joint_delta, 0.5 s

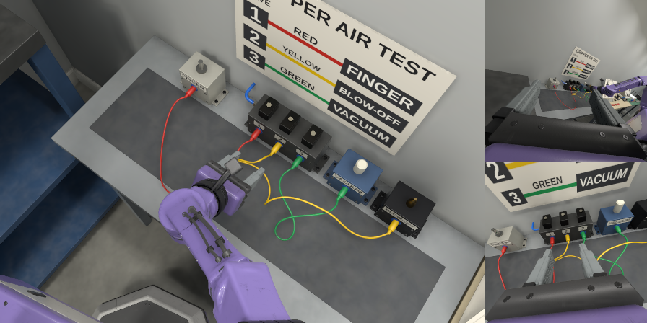R joints 158 20 34 133 48 62 107, 512 -156 164, 80 -17 -58, -21 -98 0, 50. L joints 170 6 -77 114 146 -160 138, 322 459 366, 72 -69 -7, -64 -71 30, 94. Torso joints 722. Camera 206 -293 1010, 34 16 -93, 42 -91 0

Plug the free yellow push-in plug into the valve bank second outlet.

R503499502500508501495500
